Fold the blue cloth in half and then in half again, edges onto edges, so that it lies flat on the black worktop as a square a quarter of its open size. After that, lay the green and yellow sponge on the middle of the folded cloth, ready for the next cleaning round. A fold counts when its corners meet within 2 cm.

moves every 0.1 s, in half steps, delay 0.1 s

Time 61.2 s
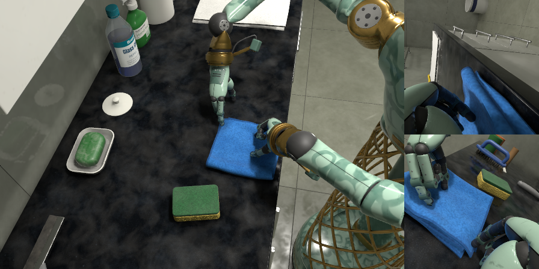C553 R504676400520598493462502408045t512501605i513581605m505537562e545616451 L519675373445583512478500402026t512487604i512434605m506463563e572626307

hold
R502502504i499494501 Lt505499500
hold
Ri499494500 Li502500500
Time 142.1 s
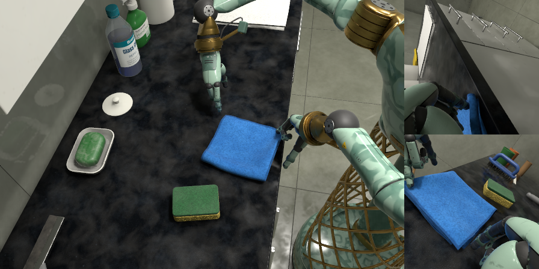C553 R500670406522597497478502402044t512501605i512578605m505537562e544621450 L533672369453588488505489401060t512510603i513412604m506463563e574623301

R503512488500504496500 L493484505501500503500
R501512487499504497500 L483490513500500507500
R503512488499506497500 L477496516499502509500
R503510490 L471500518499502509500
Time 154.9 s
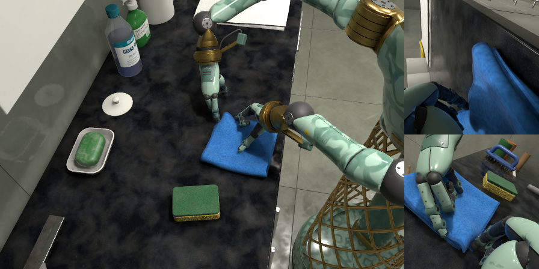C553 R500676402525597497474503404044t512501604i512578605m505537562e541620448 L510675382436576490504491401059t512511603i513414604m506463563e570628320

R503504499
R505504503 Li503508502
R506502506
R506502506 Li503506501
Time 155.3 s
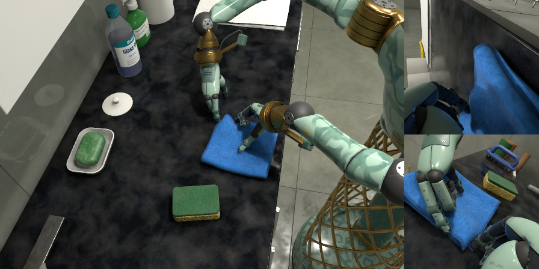C553 R500676402525597496474503404044t512501604i512579605m505537562e541620448 L510675382436576490504491401057t512511603i513420606m506463563e570628320

R506502506i501499500
R507502509i501498501
R507502509
R506502506i500496501
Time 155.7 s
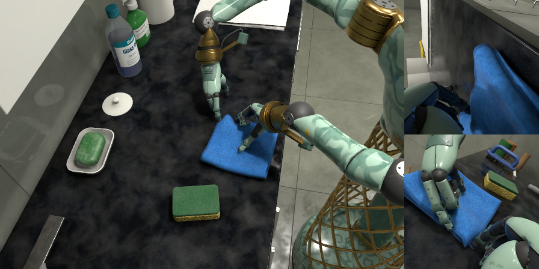C553 R501676404525597496474503404045t512501604i513581605m505537562e542620448 L510675382436576490504491401056t512511603i513421606m506463563e570628320

R506502506 Li504505501
R508502507i500495500
R508502507i499494500
hold
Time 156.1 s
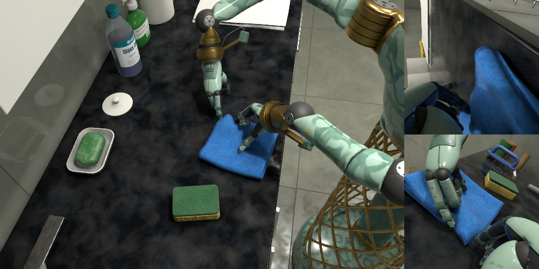C553 R501676405525597496474503404045t512501604i513580605m505537562e543621449 L510675382436576490504491401056t512511603i513421606m506463563e570628320

hold
hold
hold
Ri499496501
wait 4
Ri500496500
hold
hold
hold
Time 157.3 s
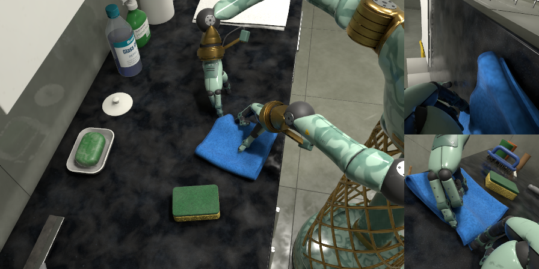C553 R502676406525597496474503404044t512501604i513578605m505537562e543621449 L510675382436576490504491401056t512511603i513421606m506463563e570628320

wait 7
Ri499497501
hold
hold
hold
hold
hold
hold
Ri500497500
hold
hold
hold
R502502501i499497500 L503500495
L503490495
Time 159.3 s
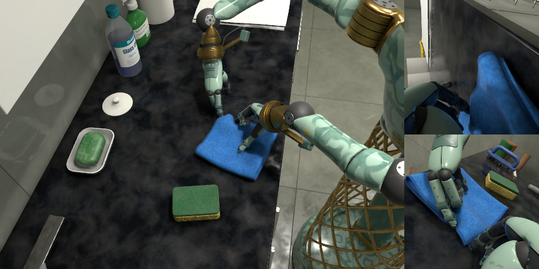C553 R502676406525597496474503404044t512501605i513578606m505537562e543621449 L510675382436576490504491401056t512511603i513421606m506463563e570628320

L502478497i502504501
Ri499498500 L505466496e499488497
L513456489501498498500i498495500e500484484
L521452475504494493500i497488498
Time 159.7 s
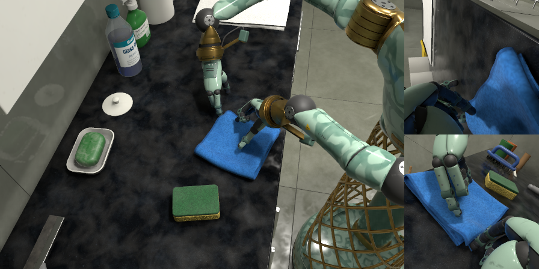C553 R501676406525597496474503404043t512501605i513577605m505537562e543621449 L510669381437577489505490401054t512511603i516425607m506463563e569625319

Ri499499500 L532458456505490487500i497487497
R503502502 L543464442507488483500
L547468435507486483500
L546468434507486481500e525484438
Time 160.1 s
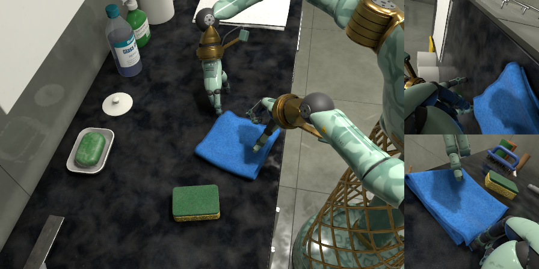C553 R501676406525597496474503404044t512501605i512578605m505537562e543621450 L517661371445583489511494401061t512511603i513412604m506463563e571619308

L546468434507486481500e525490441
R502500501i500499500e493498496 L546468434507486481500
R502498501 L546470434507486481500
R502496501 L546470434508486482500
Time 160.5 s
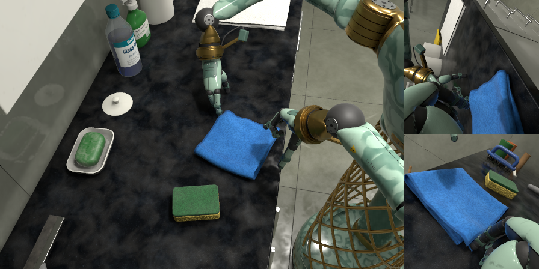C553 R501676406525597496474503404044t512501605i513577605m505537562e543620449 L527654356458590488521497402061t512510603i513411604m506463563e577616294

R500492500499500502500 L546468434508486482500
R497490498498500503500i500500501 L548468433507486481500
R493488496495498509500i500501500 L547468435507488481500
R490490494493496512500 L544470437508488482500
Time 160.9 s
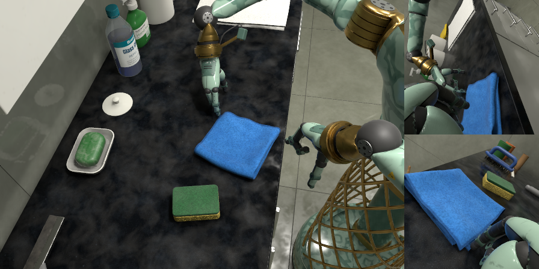C553 R500675406524597495474501403044t512501605i512577606m505537562e543621450 L537647342471595490530499405061t512511603i513411604m506463563e587613283

R488490493492496514500 L539476446507488483500e537498473
R487490495492496514500 L531480455505490487500e527502481
R487492495491496511500 L522486471503494490500
R491494495492496509500 L512494484
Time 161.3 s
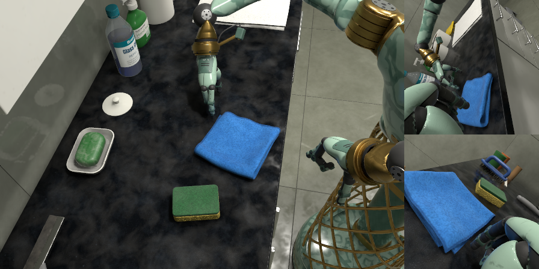C553 R496673405515598489477493403044t512501605i512578605m505537562e543621450 L545642332482598493538500407061t512511603i513411604m506463563e596611276

R497496498496498507500 L507498492501498498500
hold
hold
hold
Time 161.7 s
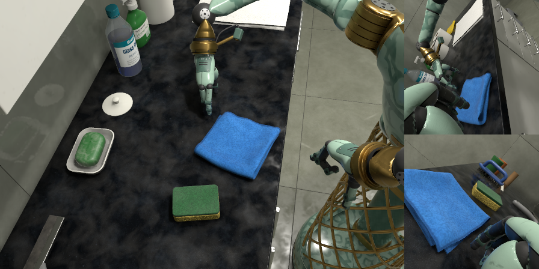C553 R494672404511598487479489403044t512501605i512578605m505537562e543621449 L546641330484598494539500408061t512511603i513411604m506463563e598611275

hold
hold
L503500499
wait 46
L502500501t500498501i500501500
R505500499 L497506510499506502500t500490501i500509501
R509500496 L490512522500512504500
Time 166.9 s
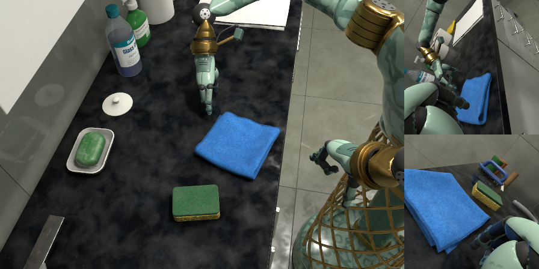C553 R495672404511599487479489403044t512501604i512578605m505537562e543621449 L545641331484598494538500408059t512510603i513413604m506463563e598611275

R511498497501500498500 L479522539500520507500i500508501
R511496497 L470530552501526510500t501499500i500502500
R511498497501500498500 L464536562499530513500t500494501i500507501m500500499e445528542
R511498497 L462538566500532516500t500498500i500501500e442532552
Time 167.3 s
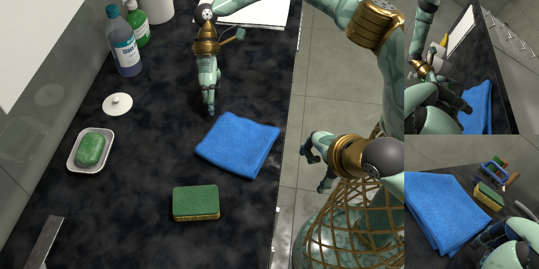C553 R496672404512598487479490403044t512501605i512578605m505537562e543621450 L539647340477597497523502403046t513501604i513422605m506463563e591613279

R511498497 L460538569501534514500t500494500i500504500e445536558
R512498495501500498500 L458538568501536514500t500501500i500498500
R511498497 L459538566501536514500t500501500m500500501
R511498497 L461538567503534515500i500498500
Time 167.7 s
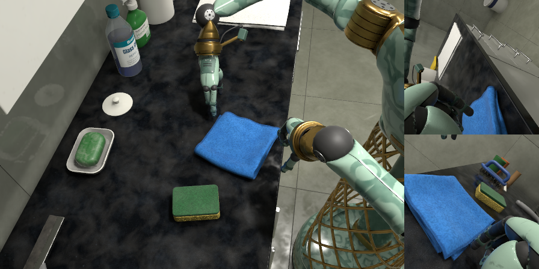C553 R497672403513598488478491403044t512501605i512578605m505537562e544622450 L529655355468595504496503400041t513497605i513424606m506463562e579620291

R512498495501500498500 L460540569502534517500
R512498495 L459540566500534516500
R511498497 L465540556499530513500
R511498497 L475540543501524510500
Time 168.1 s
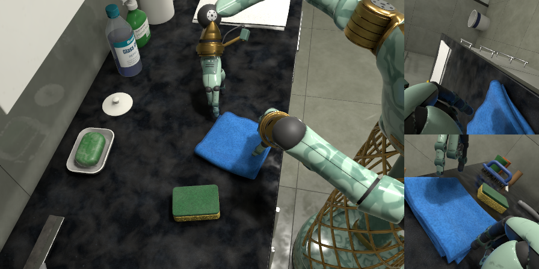C553 R499672403514598489478492403044t512501604i512578605m505537562e545622451 L519664370460591513471501404043t513498605i513423606m506463563e571626308

R512496495501500498500 L489536526500514507500
R512496495 L499532509
R512498495 L505528499
R512498495501500498500 L506524497
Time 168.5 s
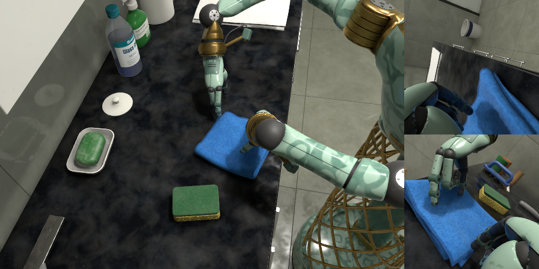C553 R500672402515598489478493403044t512501604i512578605m505537562e546622451 L515672375458589517463500407043t513498605i513423606m506463563e570629320

R512498495 L506520497
R511498497 L508516498e499498509
R510500499501500498500 L514510496500498500500e499494495
R511500497 L519508495500496500500
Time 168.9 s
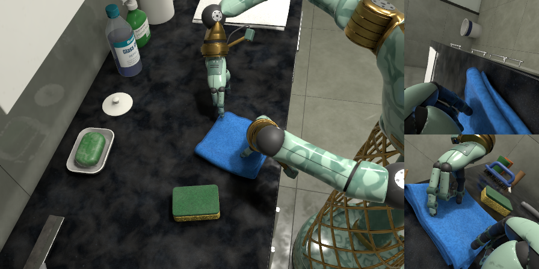C553 R502672402516598490478493403044t512501604i512578605m505537562e547622452 L516675375458589517463500407043t511499604i512423605m506463563e570630320

R511498497 L525506494500494500500
R511498497501500498500 L528506491498494499500t504500500
R509498496 L528506491498494499500t505500500i503500500
R509498496 L528506491498494499500
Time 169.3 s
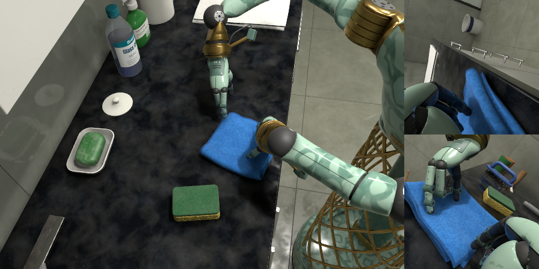C553 R504672401517598491478494403044t512501605i512578605m505537562e547623452 L520676374457589515467500406043t510498604i511422605m506463563e571630313

R511498497 L528506491498494499500t506500501
R511498497501500498500 L530506492498494499500
R511498497 L529506494498494499500t506500501i503501501
R511498497501498498500 L527506493499494497500t507500500
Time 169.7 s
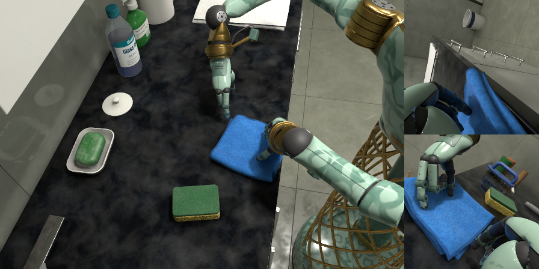C553 R505672401518598491478495403044t512501604i512578605m505537562e548623453 L524675373456589513472500404043t511499605i512422605m506463563e572628307

R511498497 L528506491499494497500i504501501
R509500496501500498500 L528506491500494500500t505501500i503502500
R509500496 L528508491500494500500t502496501i501506501m500500499
R511498497 L526508492498496499500t501492501i500510501m500500497e502498492
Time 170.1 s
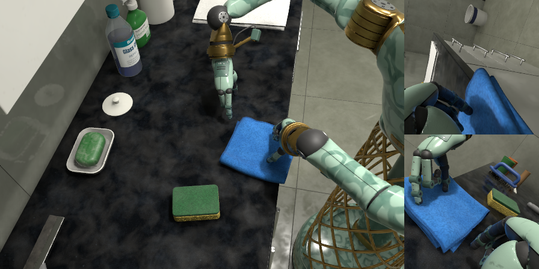C553 R507672400519598492479496402044t512501605i512578605m505537562e548623453 L529675371455589512476501403043t512499604i513423605m506463563e573625302

R508498498e498494499 L519506495t502493500i501508500e502506497
L511506497499498497500t503494500i502507500m500500497
Lm500500497
L504506498498500499500t503496500i501505500
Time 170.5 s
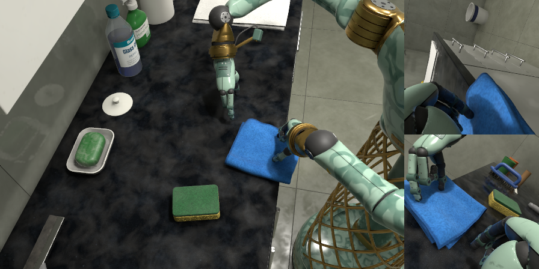C553 R508671400519598492479496402044t512501605i512578605m505537562e549622453 L532675371455589511478501402035t510494605i512429605m506463559e574625300

Lt503497500i501504500m500500497
Lt503498500i501503500m500500499
hold
Lm500500502
hold
R502500501 Lm500500502
Li501502500m500500502
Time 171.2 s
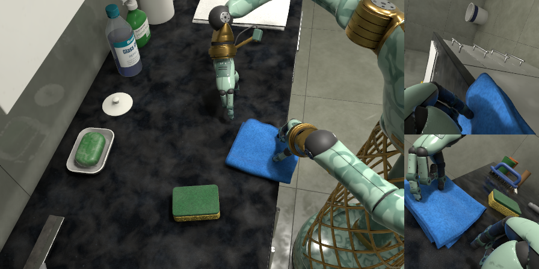C553 R508671400519598492479496402044t512501604i512578605m505537562e549622453 L532675371456589511478500403034t510493604i511429605m506463558e574625300

Lt502499500
hold
R508504498504502498500 Lm500500501
R520512498510506492500 Lt503499500
R527516497511508490500
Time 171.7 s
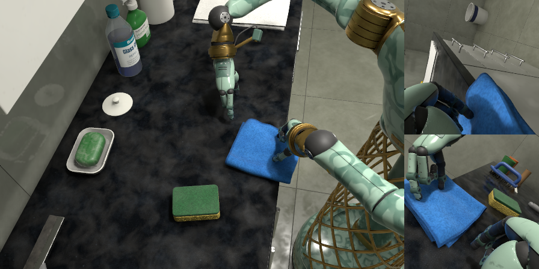C553 R508672400520598493478497403044t512501605i512578605m505537562e549622453 L532675371456589510478500403035t510493604i511429605m506463560e574625300

R529514498508506491500
R525510496506504494500
R519506495
R514504496
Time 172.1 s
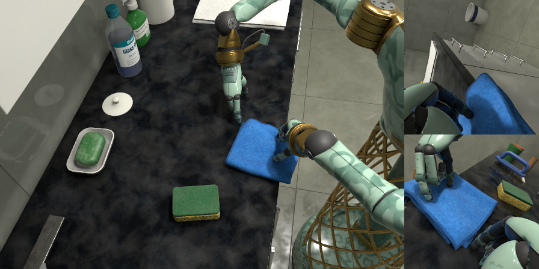C553 R513675400526597498473505404044t512501605i512578605m505537562e550623454 L532675371456589510478500403035t510493604i511429605m506463561e574625300

R510506499
R505506499
hold
hold
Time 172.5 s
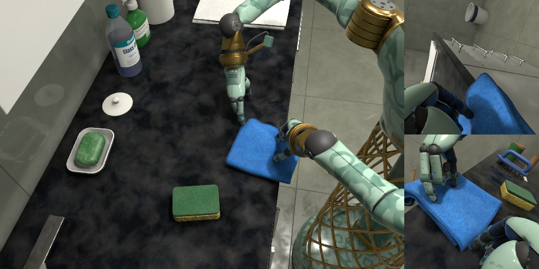C553 R515676400526597497473505404044t512501605i512578605m505537562e551623454 L532675371455589510478500403035t510493604i511429605m506463561e574625300

R504500500 Lm500500501
R504496500
R505496499
R506496497
R506498497
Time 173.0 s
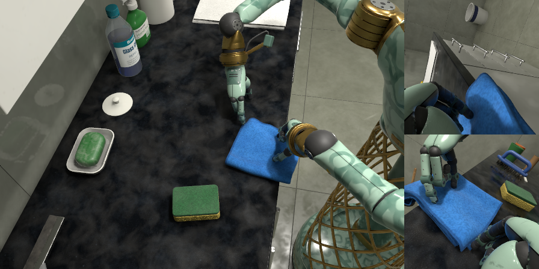C553 R515675400526597498473505404044t512501604i512578605m505537562e551623454 L532675371456589511478500403035t510493604i511429605m506463561e574625300

R506502497
R505506499
R503506499
hold
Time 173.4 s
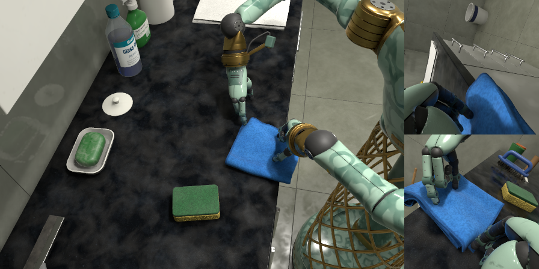C553 R516676399526597498473505404044t512501604i512578605m505537562e552623454 L532675371456589510478500403035t510493604i511429605m506463561e574625300

hold
hold
L503496499
L503488499
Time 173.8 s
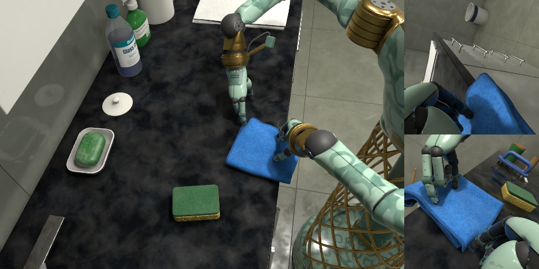C553 R516676399526597497473504404044t512501604i513578605m505537562e551623454 L532675371456589510478500403035t510493604i511429605m506463561e574625300

L499484506498500503500
L495486516495500509500i501502500
L491492523493500512500t500502500i500496500m500500501
L489498523492502514500t500506500i500492500
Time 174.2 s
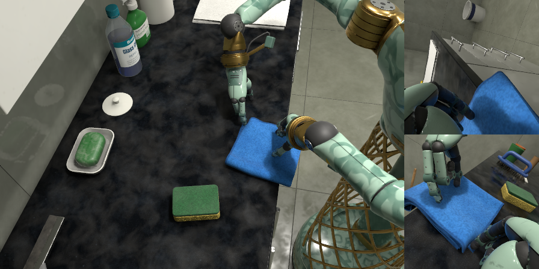C553 R516676399526597497473504404044t512501605i513577605m505537562e552623454 L530672373452588508478497403033t513492604i513431605m506463561e573622302

Ri500501501 L488502525492502514500
L488502525492500514500
L489502523492500514500
Ri500501500 L491500520493500512500
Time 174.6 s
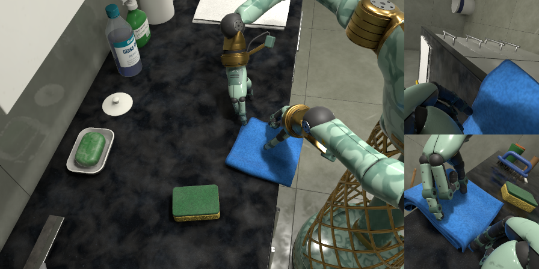C553 R516676399526597497473504404044t512501605i513578606m505537562e552623454 L527673378444583503478488403042t513498604i512423605m506463562e571619309

Ri500501499 L496500511495500509500
hold
hold
hold
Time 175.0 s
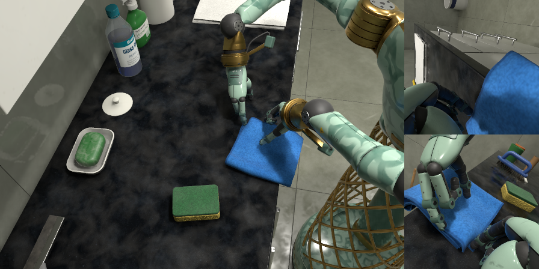C553 R516676399526597497473504404044t512501605i513578605m505537562e551623454 L525673381440580500478484404042t513498604i512423605m506463562e570617313

Ri499501500 L505504496
L506508494
L506510494
L503510495
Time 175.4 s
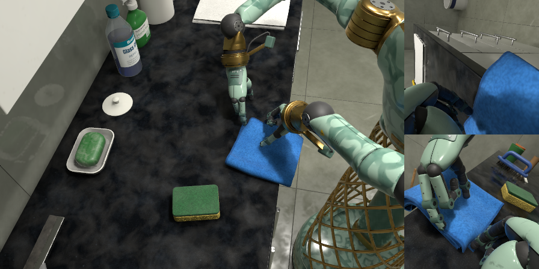C553 R516676399526597497473504404044t512501605i513578605m505537562e552623454 L525674380440580500478484404042t513498604i512423605m506463562e570618312

L502508497
L504508498
hold
Li502500501
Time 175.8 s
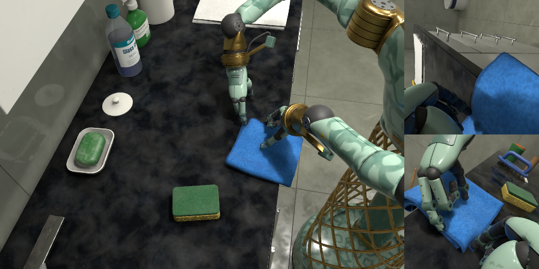C553 R516676399526597497473504404044t512501605i512578605m505537562e551623454 L525675380440580501478485404043t513498604i511423605m506463562e570619312

L498504499
L496504500i503500501
L495506501
L493506500i503500500
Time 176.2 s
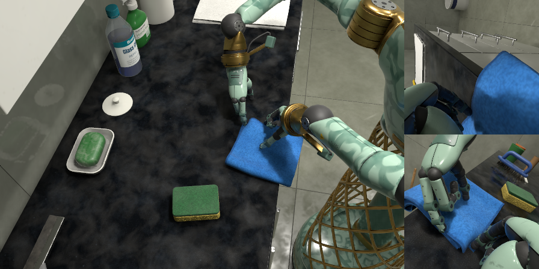C553 R516676399526597497473504404044t512501605i512578605m505537562e551623454 L525675380440580501478485404043t513498604i512423606m506463562e570619312

L490506501i503500500
L489506503
Ri501500500 L490506501
L490506501
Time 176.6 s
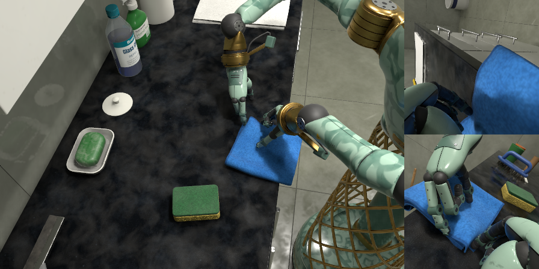C553 R516676399526597497473504404044t512501605i512579605m505537562e551623454 L523675380440580502478485404043t513498604i513424605m506463562e570620314

L490506501
L490506501
L493506500
L494506499
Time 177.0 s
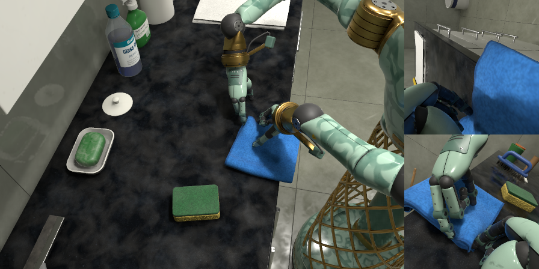C553 R516676399526597497473504404044t512501605i513578605m505537562e551623454 L521675381440580502478485404043t513498604i513424605m506463562e569621315

L496506500i502499500
Ri500499500 L498506499
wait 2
R504498500 Li502498501
R503494502
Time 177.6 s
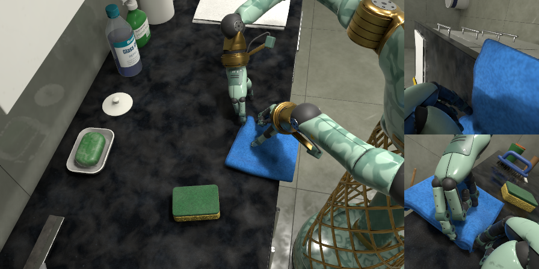C553 R516676399526597497473504404044t512501604i513578605m505537562e551623454 L520675381440580502478485404043t513498604i513423605m506463562e569621316

R497492501
R492492502
R487492502
R486490501
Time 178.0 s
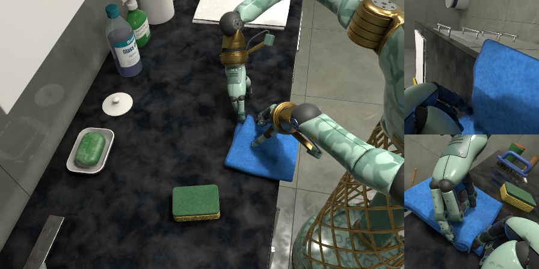C553 R515675400526597498473505404044t512501604i513578605m505537562e551623454 L520674381440580502478485404043t513498604i513423606m506463562e569621316

R484488500 L501502498
R484486500 L503496499
R486486501 L503490499e499504502
R490488501e488498493 L505484499i501499499
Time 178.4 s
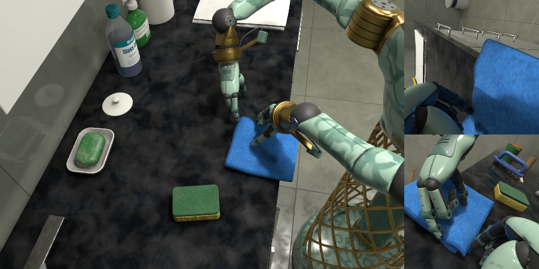C553 R511672400526596498473505404044t512501604i513578605m505537562e548622453 L520674381440580501478485404043t513498604i514423606m506463562e569621316

R496490500e489488496 L512480495
R501494498 L517480491i499500499
L523484488i498501500
R504498498 L527486486
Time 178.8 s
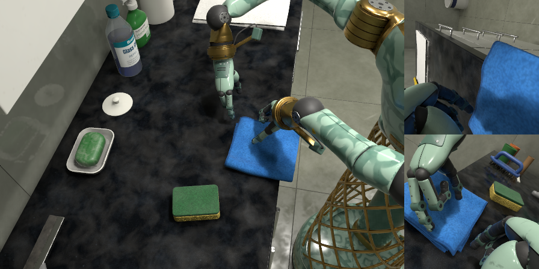C553 R508670400526596498473505404044t512501604i513578605m505537562e547622452 L521670380440580500478484404043t513498604i514422605m506463562e570618314

L525492485
L520498489
L513500494
L508500498
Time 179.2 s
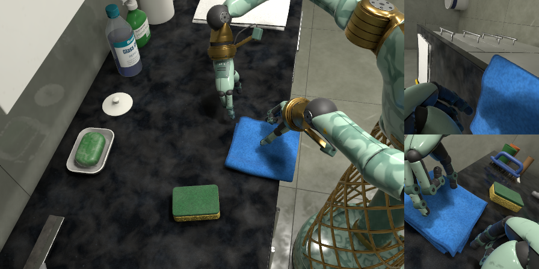C553 R508670400526597498473505404044t512501604i513578605m505537562e547622452 L525668377440580500478484404043t513498604i513423605m506463562e571615310

hold
hold
R505498496499488502500t501508500i500491500 L507496495501500498500
R506498494500476504500t501511500i500488500 L511494490502498497500
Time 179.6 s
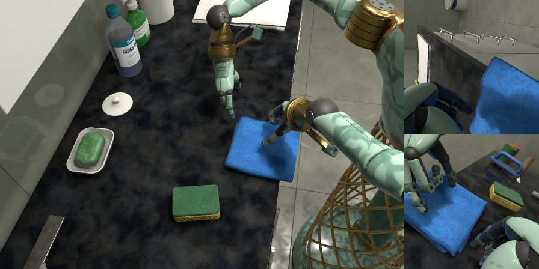C553 R508670400526597498474505403044t512501605i513577605m505537562e547622452 L526668377440580501478484404043t513498604i513423605m506463562e571614309

R508496491501462505500t500511500i500488500 L515492483500498496500
R509494489500450507500t500508500i500495500 L517490480500498496500
R510492487498442508500t500501500i500497500 L518488478500496496500e506500482
R510492487499438509500t500502500 L518488478501496494500
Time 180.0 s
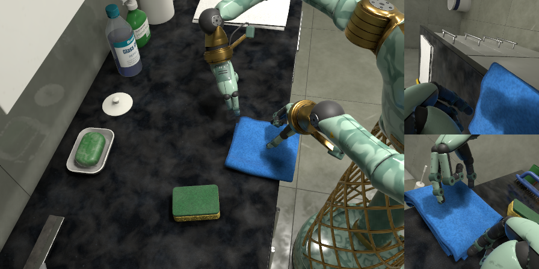C553 R509670398521598505505504400026t513513605i513565605m505537562e542620449 L528666374443582500479486403043t513498604i513423605m506463562e572613306

R510492487499438509500t500499500i500498500 L518488478500496493500
R511492485499438509500t500505499i500494499m500500499 L518488478499496495500
R512494488498438508500t500501500i500498500m499500500 L519488479500496496500
R512498488498436508500t500501500i500502500m500500501 L519488479501496494500
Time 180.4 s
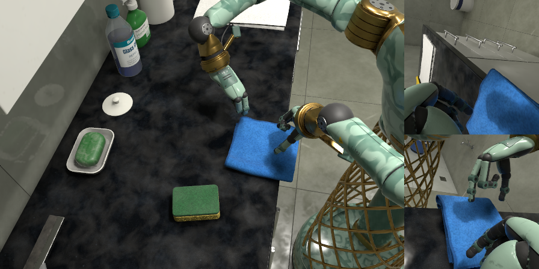C553 R510668396510599512550505414022t513514604i513561605m505537562e535617443 L531664369446584499482487403043t513498604i513423605m506463562e574611301

R512502488495436509500m500500501 L518488478500496493500
R512506488493438508500 L518488478500496493500
R511510490494438506500 L518488478501496494500
R511512490494438506500 L518488478501496494500
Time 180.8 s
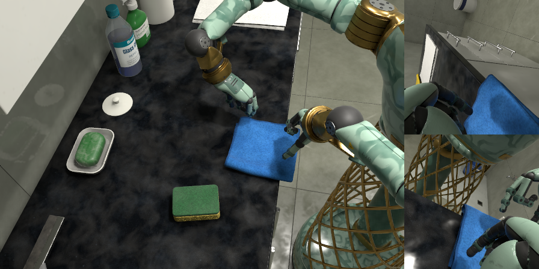C553 R511669393499599510584506446024t513514604i513564605m505537563e530615436 L534661364451587497484488402043t513498604i513423605m506463562e576609297

R509512489494436506500 L518488478500496496500
R511512490493438505500 L518488481500496496500
R510512492493444505500 L516490481500498496500
R509510493495452504500 L514492485500498496500
